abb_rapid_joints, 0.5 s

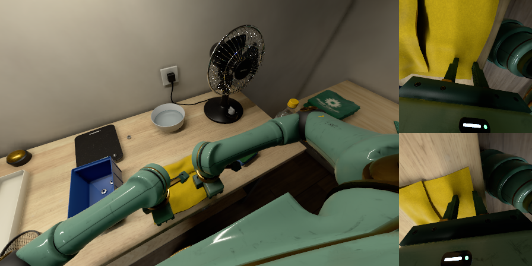R joints 57 42 -90 128 87 -106 31, 284 -140 16, 0 0 -100, -100 -1 0, 32. L joints 42 14 -75 115 92 -135 46, 280 12 15, 0 0 -100, -100 0 0, 32. Torso joints 404. Base. Head -25 50. Camera 114 -33 557, 58 -27 -76, -42 -91 0
T_ROB_R: MoveAbsJ [57.1,41.6,-90.0,128.3,86.6,-106.5,30.9], vmax, fine, tool0;
T_ROB_R: g_MoveTo 32.1;
T_ROB_L: MoveAbsJ [41.6,14.5,-75.5,114.6,92.3,-135.3,46.4], vmax, fine, tool0;
T_ROB_L: g_MoveTo 32.1;
Set_torso [403.9];
Set_base [0.0,0.0,0.0];
Set_head [-25.0,49.9];

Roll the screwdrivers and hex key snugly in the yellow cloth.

T_ROB_R: MoveAbsJ [56.7,41.5,-90.0,127.9,86.1,-106.1,30.5], vmax, fine, tool0;
T_ROB_R: g_MoveTo 26.8;
T_ROB_L: MoveAbsJ [41.3,14.5,-75.4,114.3,91.7,-135.0,45.8], vmax, fine, tool0;
T_ROB_L: g_MoveTo 26.7;
Set_base [0.0,-0.1,0.0];
